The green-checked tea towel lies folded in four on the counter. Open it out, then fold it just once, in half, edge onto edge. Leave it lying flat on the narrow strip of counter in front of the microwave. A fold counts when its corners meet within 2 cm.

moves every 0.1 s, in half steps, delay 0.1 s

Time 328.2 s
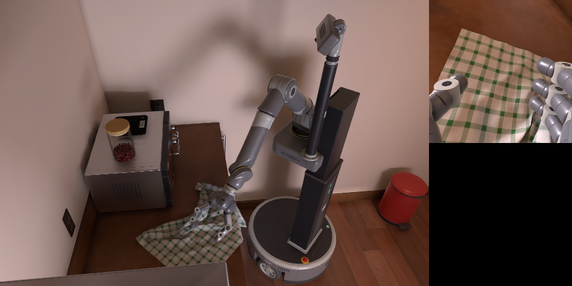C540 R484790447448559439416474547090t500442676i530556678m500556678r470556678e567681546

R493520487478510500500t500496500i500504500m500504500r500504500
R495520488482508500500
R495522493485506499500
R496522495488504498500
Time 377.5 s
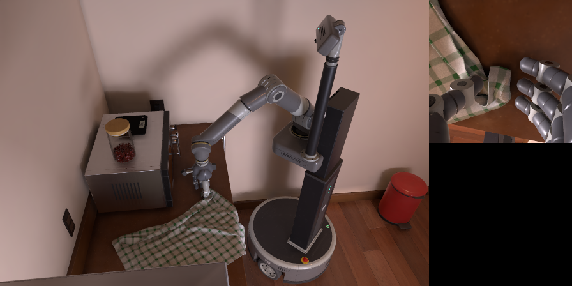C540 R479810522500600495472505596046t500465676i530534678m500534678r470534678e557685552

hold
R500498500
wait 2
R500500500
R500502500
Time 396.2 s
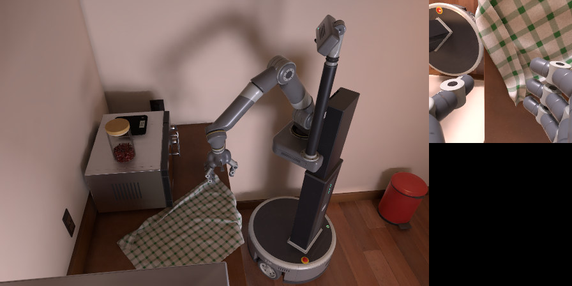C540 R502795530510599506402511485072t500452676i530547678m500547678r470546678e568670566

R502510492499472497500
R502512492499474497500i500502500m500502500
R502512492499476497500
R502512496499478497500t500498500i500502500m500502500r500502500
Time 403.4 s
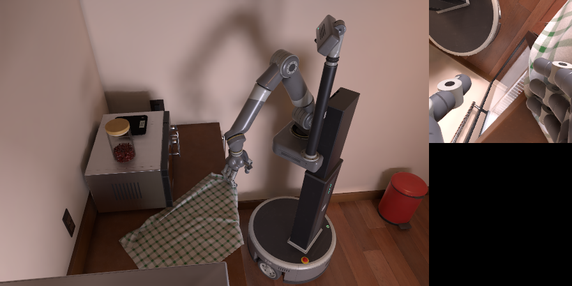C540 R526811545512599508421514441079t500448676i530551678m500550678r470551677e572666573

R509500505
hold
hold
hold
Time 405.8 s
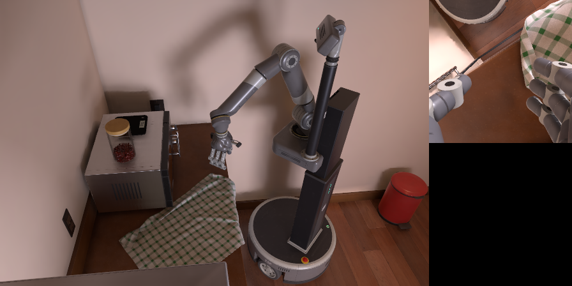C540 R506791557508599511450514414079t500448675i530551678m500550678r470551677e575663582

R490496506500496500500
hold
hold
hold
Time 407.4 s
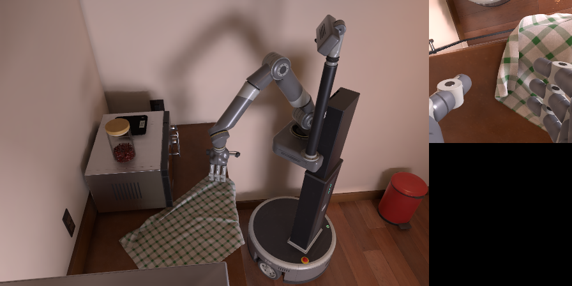C540 R502806548503599514485515402079t500448675i530551678m500550678r470551677e564670576

R499522502
R501518503
R502514501
R502510501500498500500
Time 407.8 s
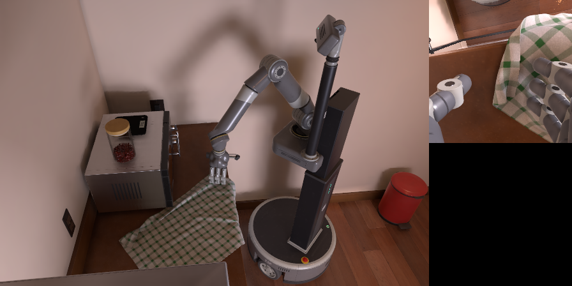C540 R501811548503599514487515402079t500448675i530551678m500550678r470551677e561672575

hold
hold
hold
R500500504
R501500507
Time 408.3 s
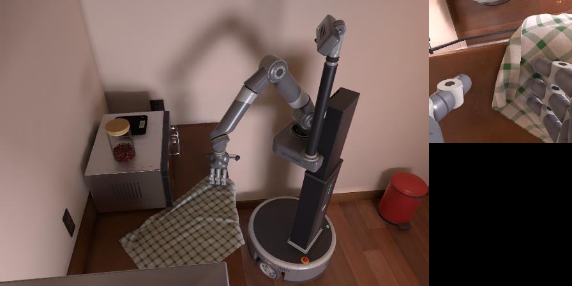C540 R502812548503599515488515402079t500448675i530551678m500550678r470551677e561673575

R502498514
R505498521
R505498525
R501498528
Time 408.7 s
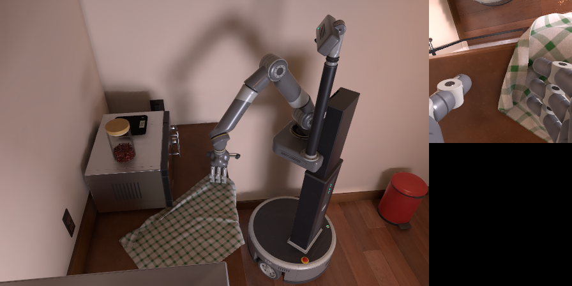C540 R502812552503599514488515402079t500448675i530551678m500550678r470551677e561672576

R503500529
R508502529
R507500531
R505498530
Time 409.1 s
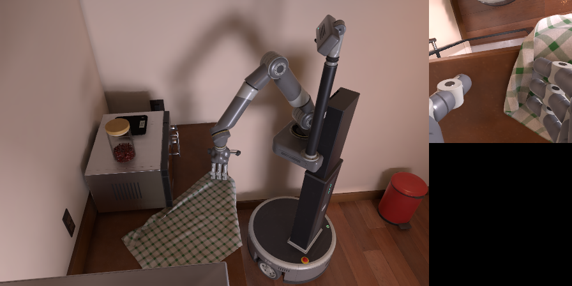C540 R503812558503599514488515402079t500448675i530551678m500550678r470551677e562670579

R502498526
R502500521
R503500515
R504500509
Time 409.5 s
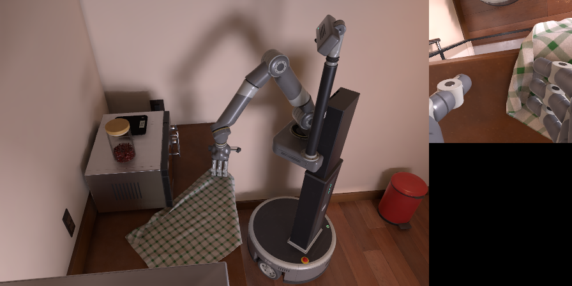C540 R504811563503599514488515402079t500448675i530551678m500550678r470551677e563669581

hold
hold
hold
R499498502
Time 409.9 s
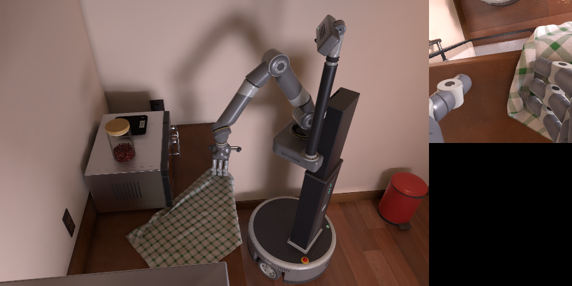C540 R504811564503599514488515402079t500448675i530551678m500550678r470551677e564669582

hold
R500500500
hold
hold
hold
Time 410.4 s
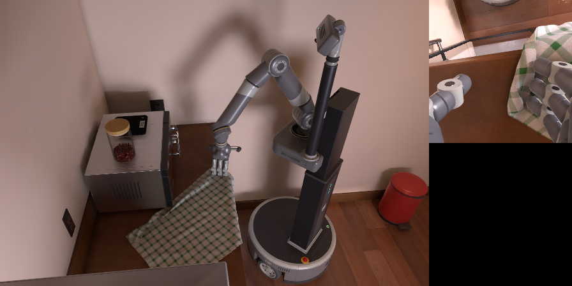C540 R504811564503599514488515402079t500448675i530551678m500550678r470551677e564669582

hold
hold
R498494499498502499500
R499488497
R498482495498500499500
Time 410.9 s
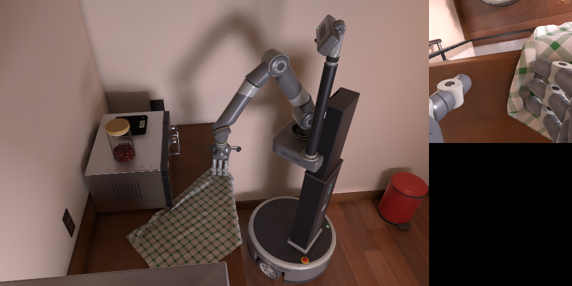C540 R504811564503599514487515402079t500448675i530551678m500550678r470551677e564669582

R498480490498500499500
R497480487
R498484486497500501500t500504500i500496499m500496500r500495500
R496486482496500500500t500505500m500495500
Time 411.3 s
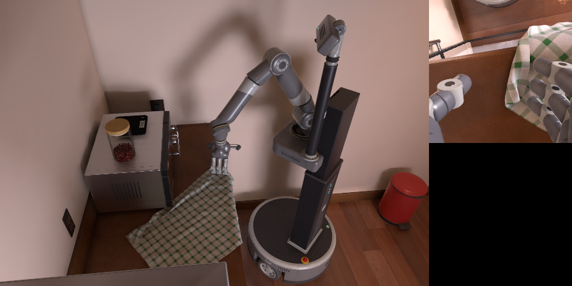C540 R504807562503599513487513402079t500448675i530551678m500550678r470551677e566668583

R495488479496500500500t500509500i500492499m500491500r500491500
R491492473496500500500t500512500i500488500m500488500r500488500
R490494468495500502500t500512500i500488500m500488500r500488500
R488496462493500501500t500512500i500489500m500488500r500489500
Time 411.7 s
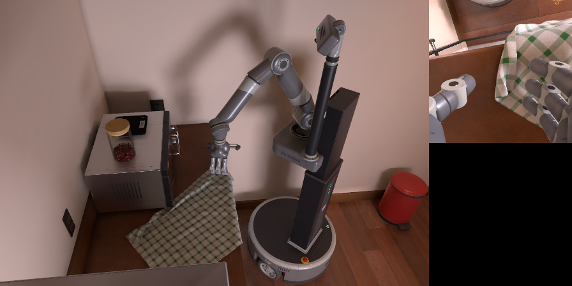C540 R502804557503599510487510401064t500455676i530543678m500542678r470543678e566667583

R489496460493500501500t500512500i500489500m500488500r500489500
R491498466493500501500t500512500i500489500m500488500r500489500
R491496469492500503500t500505500i500496500m500495500r500496500
R493496478t500505500i500496500m500495500r500496500
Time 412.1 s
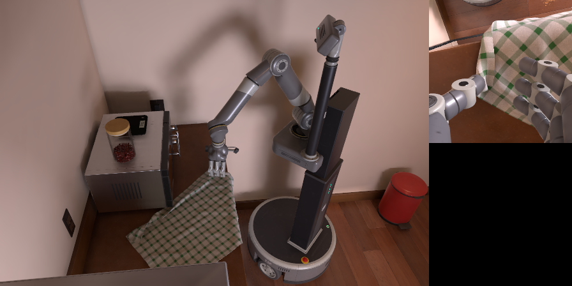C540 R500803550503600505487506401039t500467676i530531678m500530678r470531678e564669582

R496498487496500500500t500505500i500496500m500495500r500496500
R499500493
Rt500504500i500496500m500495500r500496500
Rt500504500i500496500m500495500r500496500
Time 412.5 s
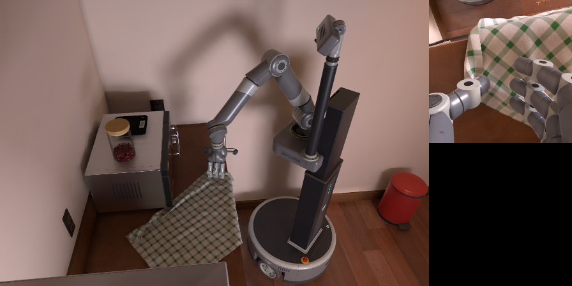C540 R499803545502600502487502401026t500474676i530526678m500523678r470525678e564669582

Rt500504500i500496500m500495500r500496500
Rt500504500i500496500m500495500r500496500
Rt500504500i500496500m500495500r500496500
Rt500504500i500496500m500496500r500496500
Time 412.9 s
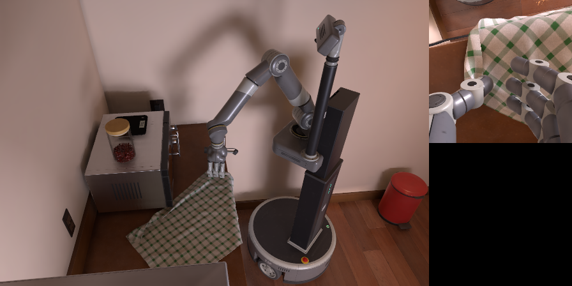C540 R499803545502600501487502401016t500478676i530521678m500517678r470520678e564669582

Rt500504500i500496500r500496500
Rt500504500i500496500r500496500
Ri500496500r500496500
Rt500501500i500500501m500499500r500501500
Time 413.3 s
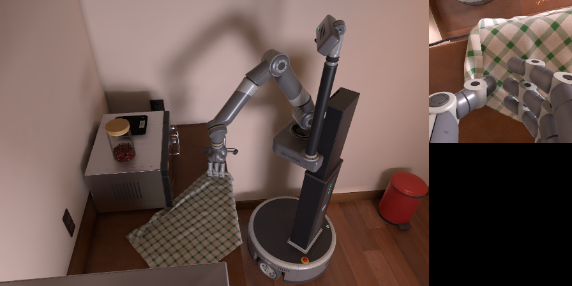C540 R499803545502600501487502401007t500482676i530517678m500513678r470516678e564669582

R500502500i500500501r500500501
R498510499502500501500t500502500i500499500r500499500
R497518496t500506498i500496499m500497499r500496499
R496528495t500500501i500498500m500500499r500499500
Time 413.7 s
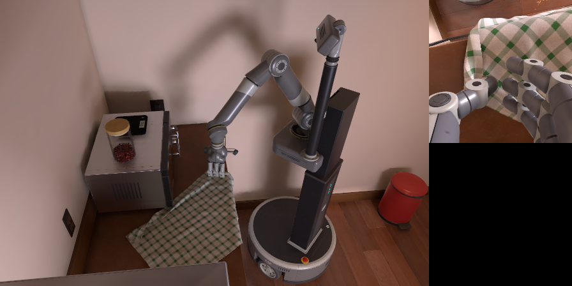C540 R499804545502600502487502401004t500484676i530515679m500512678r470514678e563669581

R496532495t500500501m500501500r500499500
R497526496t500498501
R499518497
hold
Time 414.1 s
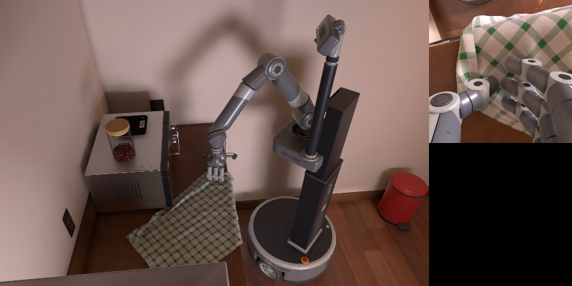C540 R498810544502600502487503401003t500486676i530513678m500512678r470513678e559672580

hold
hold
hold
R501500503
R501502503
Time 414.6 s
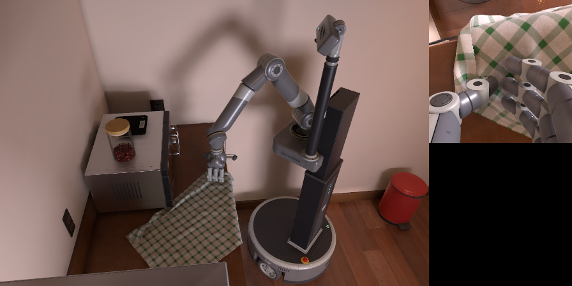C540 R498811544501600502487502401004t500485676i530513678m500512678r470512678e559673579

R501504503
R500504500
R500504500
R499504502
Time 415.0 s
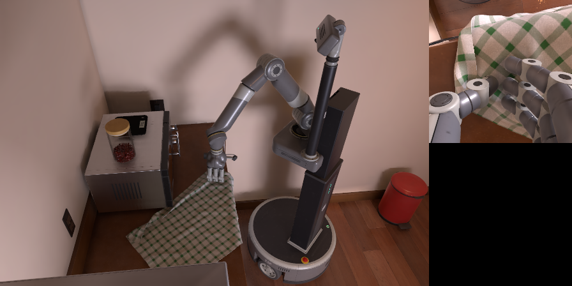C540 R498812544501600502487502401004t500485676i530513678m500512678r470512678e558673579

R501504503
R502504501
R502504501
R500504500
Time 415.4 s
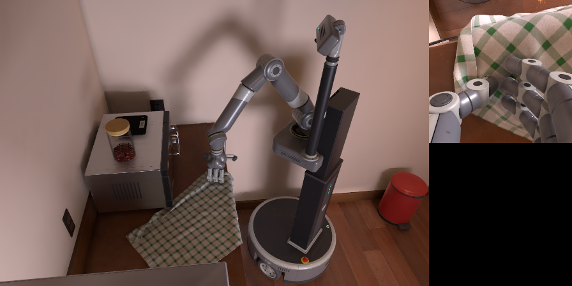C540 R498813545501600502487502401004t500485676i530513678m500512678r470512678e558673579

R500504500
R500504500
R500506500
R500500500
hold
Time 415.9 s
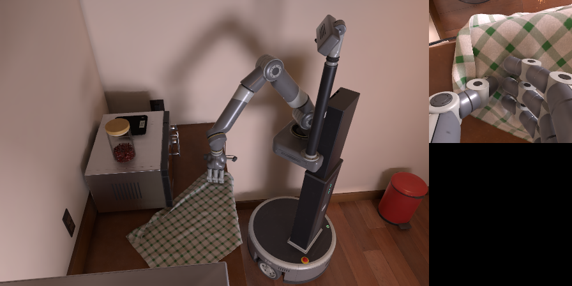C540 R498814544502600502487502401003t500485676i530512678m500512678r470512678e557674579

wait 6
R502502501t500497500i500504500m500504500r500504500
R502502505t500496500i500505500
R501502507t500497500i500505500
R501502507t500494500i500509500m500507500r500505500
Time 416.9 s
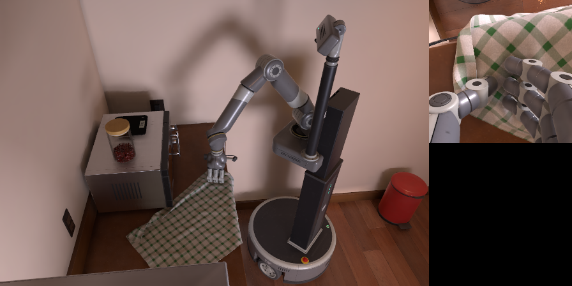C540 R498814545501600502487502401007t500484676i530514678m500514678r470515678e558674579

R502502510t500495500i500507500r500503500
R502502510t500489500i500512500m500511500r500507500
R502502510t500491500i500508500m500508501r500504500
R502502510t500489500i500513500m500513501r500509500
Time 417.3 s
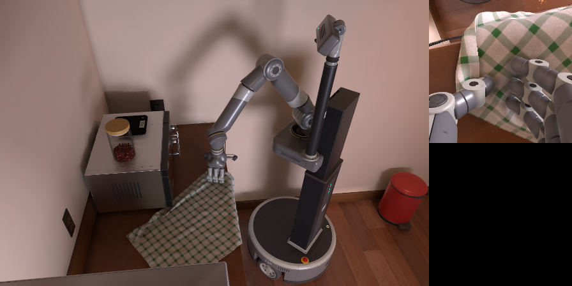C540 R498814547501600502487502401018t500479675i530522677m500520677r470519678e558673580

R503502508t500491501i500509501
R501502507t500491501i500513501m500514501r500511501
R501504507t500495500m500512500r500506500
R501504507t500494500i500512500m500514500r500507500
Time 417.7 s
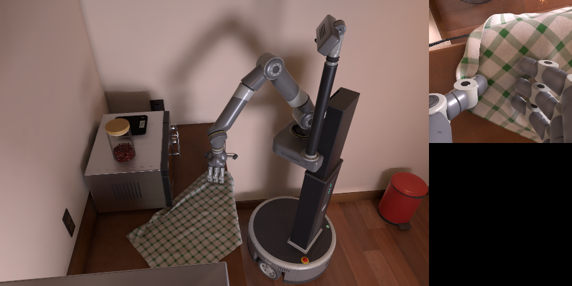C540 R499814548501600502487502401037t500470676i530532677m500530678r470527678e558673581

R503502508r500506500
R503502508t500493500i500511500m500511500r500509500
R503502508t500494500m500508500r500508500
R502504510t500492500i500509500m500510500r500511500
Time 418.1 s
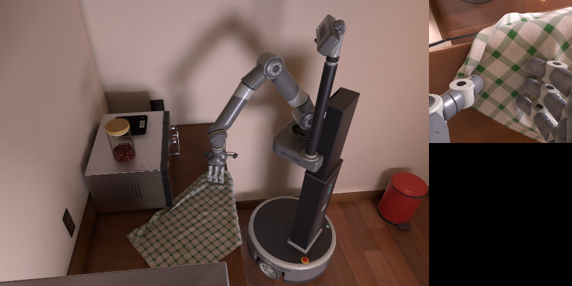C540 R499814550501600502487502401057t500463676i530543677m500543677r470536678e559672582

R500502509t500493500m500507501r500510500
R500502504t500494500i500503501m500504501
Rt500499500i500504501m500505500r500504500
Rt500506500i500497501m500498501r500496500
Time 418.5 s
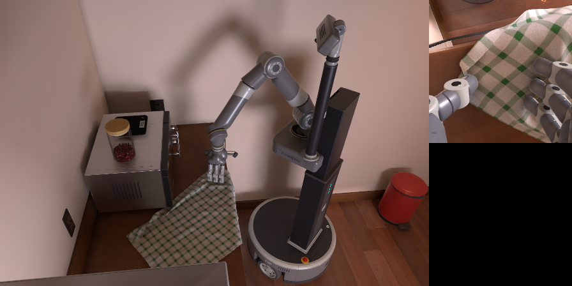C540 R499814552501600502487502401071t500456676i530551677m500550678r470547678e559672583

Rt500511498i500494500m500495500r500491499
Rt500514498i500492500m500492500r500490499
Rm500493500
Rt500506499i500495500m500494500r500495500
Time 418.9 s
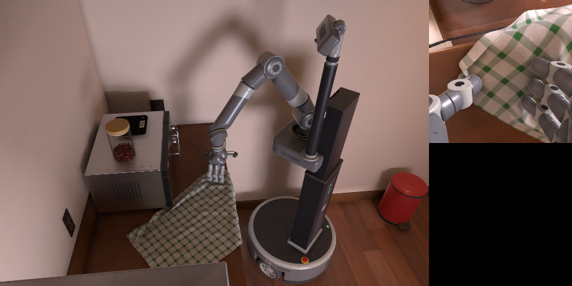C540 R499813552501600501487502401063t500462675i530548678m500548678r470542677e559672583

Rt500502500i500495500m500495500r500496500
Rt500500501
Rt500499501m500498500
hold
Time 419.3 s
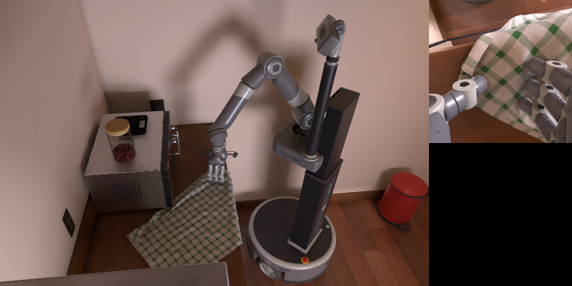C540 R499814552501600502487502401049t500470674i530542678m500542678r470536677e559672583

Rt500499501r500499501
Rt500499501
Rt500499501
hold
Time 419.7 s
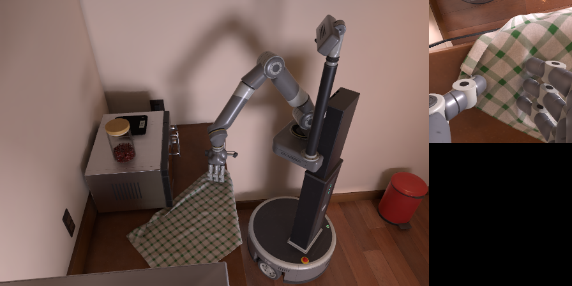C540 R499814552501600502487502401049t500468675i530541677m500541678r470535678e559672583

hold
hold
hold
hold
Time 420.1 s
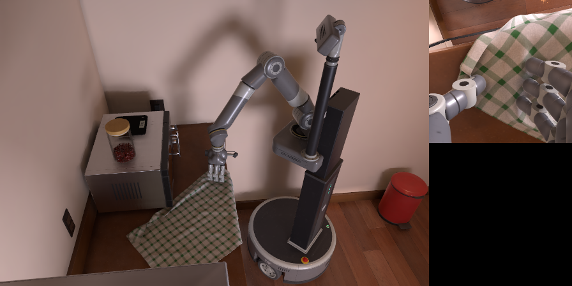C540 R499813552501600502487502401050t500468676i530540677m500541678r470535678e559672583

hold
hold
hold
Rt500497500i500501500r500502500
Rt500491500i500503500m500502500r500506500
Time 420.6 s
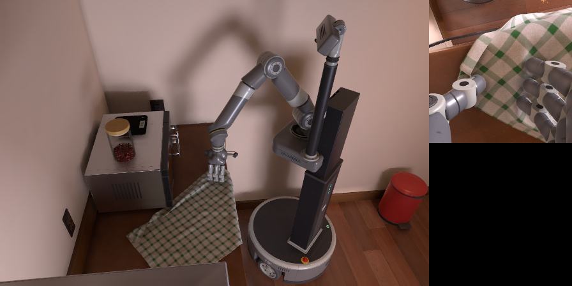C540 R499813552501600502487502401050t500468676i530540677m500541678r470535678e559672583

Rt500486500i500505500m500504500r500510500
Rt500487500m500505500r500510500
Ri500505501r500509501
Rt500494500m500504501r500507501
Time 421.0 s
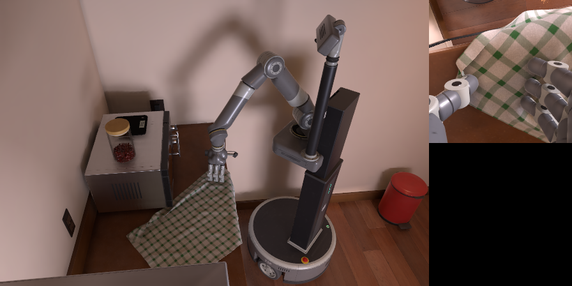C540 R499814552501600502487502401065t500456676i530544677m500544677r470542677e559672583

Rt500495500r500506501
R500504500t500494500i500504500r500507500
R501504503t500492500i500507500m500504500r500509500
R502502505
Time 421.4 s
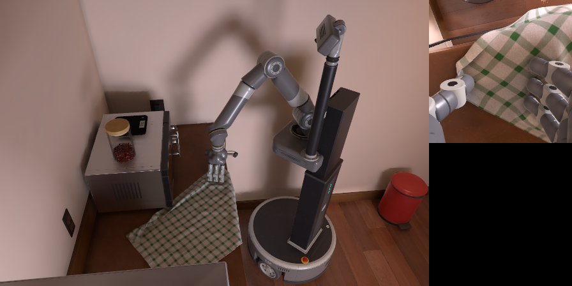C540 R499813552501600502487502401072t500452676i530546678m500547678r470546678e559672583

R502502510t500489500i500511501m500509500r500511500
R502502510t500492500m500507500r500505500
R502502510t500487500i500513500m500512500r500505500
R502504510t500493500m500507500r500501500
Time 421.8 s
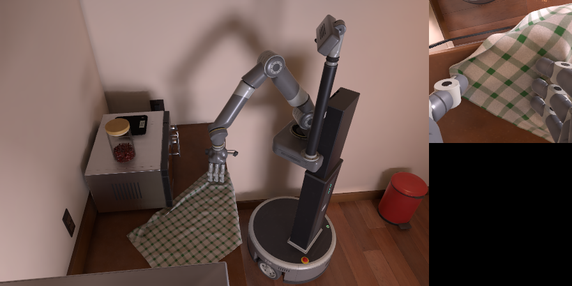C540 R499813554501600502487502401089t500442676i530555678m500555678r470557678e559671584

R502502510t500490499i500513499m500506500r500505500
R502502510t500498500r500503500
R502502510t500496500i500511499m500506500r500507500
R502502510t500501500i500505499m500503500r500503500
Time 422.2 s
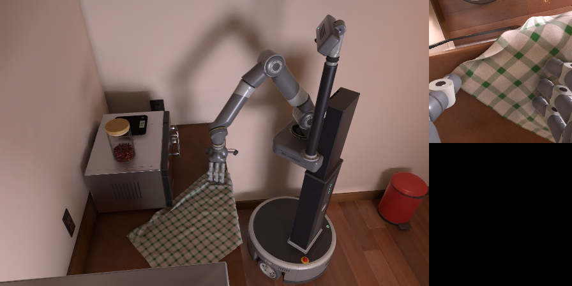C540 R500813556501600502487502401105t500434675i530568678m500563678r470560678e560671585

R502502510t500495500i500502500m500509500r500508500
R502502510t500498500i500495501m500504500r500503500
R502502510t500491500i500501501m500510500r500510500
R502502510m500509500r500507500
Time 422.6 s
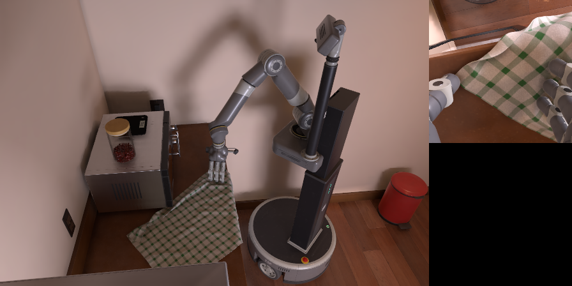C540 R500814558501600502487502401115t500432676i530570678m500570678r470567678e560671586

R501502507
Ri500501500m500504499
Rm500501499
Rm500499499
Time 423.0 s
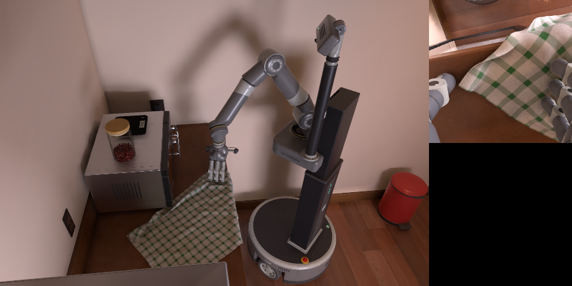C540 R500814559501600501487502401129t500426676i530574678m500578678r470573678e560671587

Rm500496500
Rm500496501
Ri500499501m500497501
Rr500499500
Ri500499500m500498500
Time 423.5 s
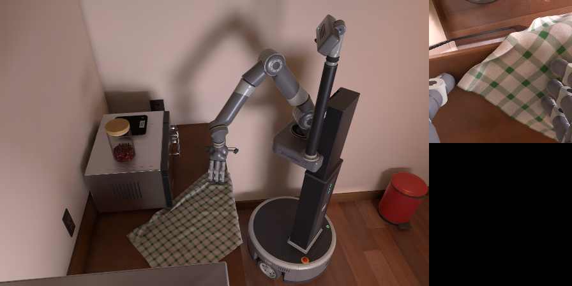C540 R500814559501600502487502401127t500425676i530574678m500575678r470573678e560671587

Rm500497501
hold
R500496500r500501500
R500488500m500497500
R499474497502502501500
R499460493502504501500m500500499
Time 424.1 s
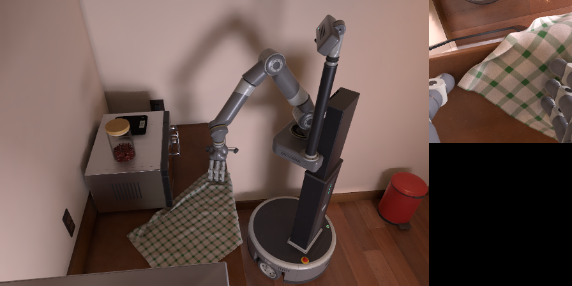C540 R500813559501600502487502401124t500425676i530573678m500572678r470573678e561670587

R500454491500506500500
R498456490497508501500m500502500
R497462489497510501500t500502500m500499500
R498470486498512499500t500504501i500498500m500497501r500499500
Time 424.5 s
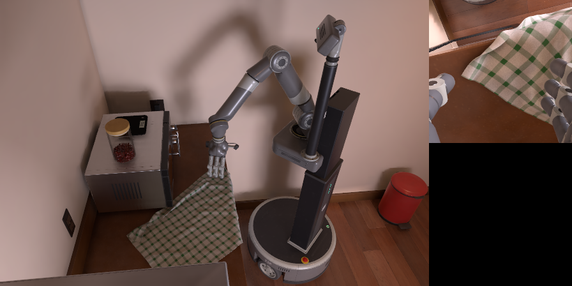C540 R500803557501600501482502402124t500425676i530573678m500572678r470573678e566667587

R499476479497514501500t500502500m500497500
R498476474495516502500t500504500i500495500m500494500r500496500
R498474470495518502500t500509500i500495500r500489500
R496474464495522502500i500495500m500495500
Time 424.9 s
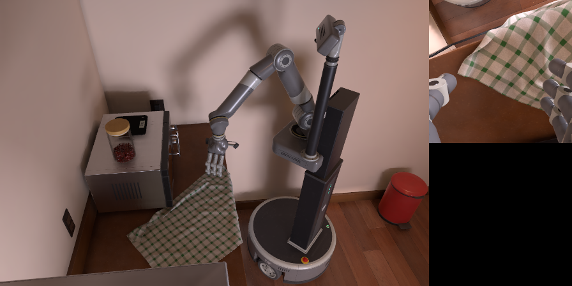C540 R499797553500600499472499404118t500428676i530571678m500569678r470572678e570665586

R496476460494526503500t500509500i500490500m500494500r500489500
R498480456491528504500t500506500i500495500m500494500r500495500
R497480453491528504500t500506500i500490500m500495500r500495500
R494478450489530503500t500506500i500495500m500494500r500495500
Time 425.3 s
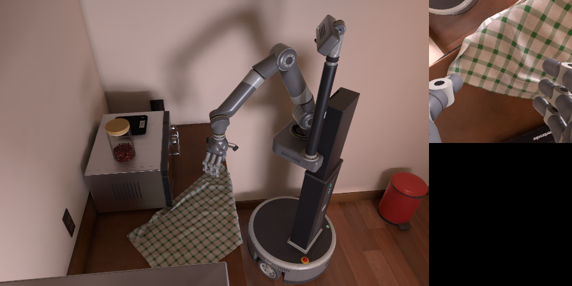C540 R498792545497600495456494410104t500436676i530563678m500563678r470561678e573664584

R494478445489532503500t500507500i500490500m500494500
R493478444489532503500t500507500i500495500m500494500r500495500
R494480443487532503500t500507500i500495500m500489500r500495500
R495484441485532503500t500507500i500495500m500495500r500495500
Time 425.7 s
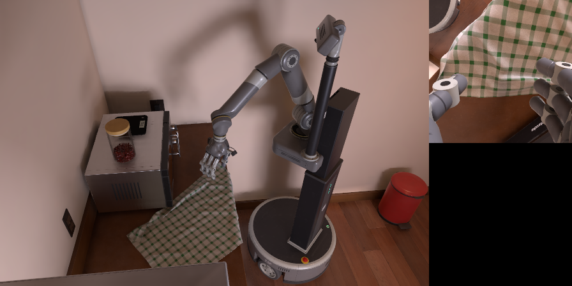C540 R496787532492599488434486426089t500443676i530554678m500556678r470555678e574663582

R493488440485532503500t500507500i500495500m500490500r500490500
R491490439485532503500t500504500i500495500m500495500r500495500
R490492441485532503500t500509500i500490500m500495500r500490500
R489492443483530502500t500505500i500495500m500495500r500495500
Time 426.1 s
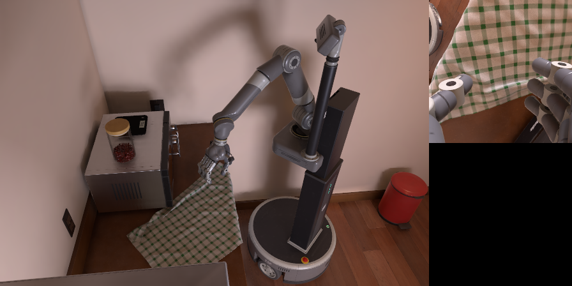C540 R494784518486597480418477447073t500450676i530549678m500546678r470547678e575663578

R490492445483528502500t500510500i500490500m500490500r500489500
R491494448483528502500t500505500i500495500m500495500r500495500
R491496448483526502500t500505500i500495500m500495500r500495500
R487498446483524502500t500505500i500495500m500495500r500495500
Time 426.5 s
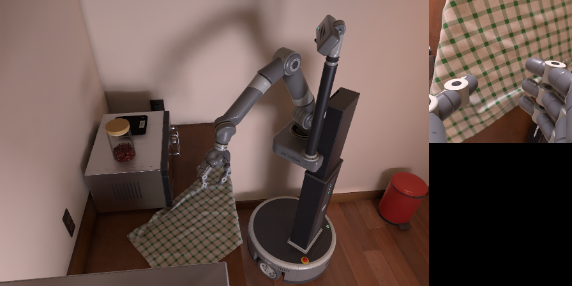C540 R491782506479594473409471470057t500458676i530540678m500539678r470538678e575664574

R482500443482524504500t500505500i500495500r500495500
R478502439479524505500t500505500i500495500m500495500r500495500
R474504437479524505500t500506500i500495500m500495500r500495500
R468506436478524504500t500506500i500495500m500495500
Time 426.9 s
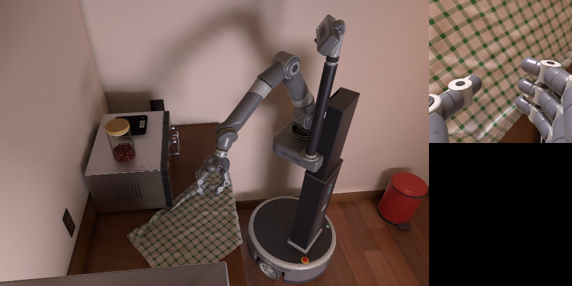C540 R487781495472590466406467490049t500462676i530535678m500535678r470534678e573666569

R463508432477524506500t500504499i500498500m500499500
R460510430474524507500t500502500i500499500m500499500r500498500
R461510428473522509500t500505500i500495500m500495500r500495500
R458510433473522509500m500495500r500496500
